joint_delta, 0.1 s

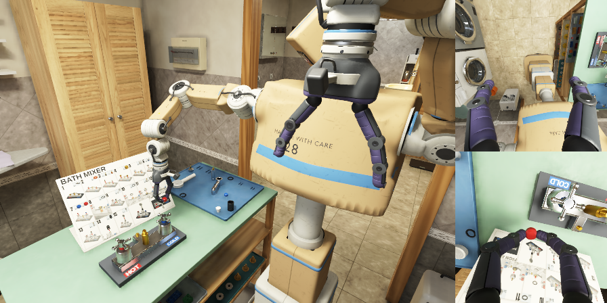R joints 41 92 -70 107 -61 -7 93, 214 -538 152, 0 1 -100, 98 19 0, 14, tips 0 -16 145, 0 15 146. L joints 157 -11 -146 66 -61 85 -116, 386 120 595, 1 0 -100, 0 -100 0, 126, tips 0 75 146, 0 -74 147. Torso joints 670. Base. Camera 740 215 759, -72 -57 -40, -63 78 1

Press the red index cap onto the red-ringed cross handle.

R559400561426373488441486t500519491i500473487 B500500500
